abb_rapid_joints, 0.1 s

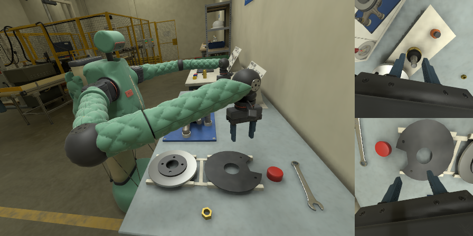R joints 91 58 -82 94 -90 98 -75, 820 -430 165, 1 -1 -100, -94 -34 0, 60. L joints 83 63 -81 99 87 -93 -23, 784 440 77, 0 0 -100, -86 -51 0, 40. Torso joints 547. Base. Camera 729 -973 535, -24 86 -45, 97 21 -12
T_ROB_R: MoveAbsJ [90.8,58.5,-82.1,93.8,-90.1,98.1,-74.6], vmax, fine, tool0;
T_ROB_R: g_MoveTo 59.7;
T_ROB_L: MoveAbsJ [82.7,62.6,-80.8,99.4,86.8,-92.5,-22.9], vmax, fine, tool0;
T_ROB_L: g_MoveTo 40.2;
Set_torso [546.8];
Set_base [0.0,0.0,0.0];

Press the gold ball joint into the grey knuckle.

T_ROB_L: MoveAbsJ [82.4,62.6,-80.8,99.4,86.6,-92.3,-22.9], vmax, fine, tool0;
Set_base [0.1,0.0,0.0];
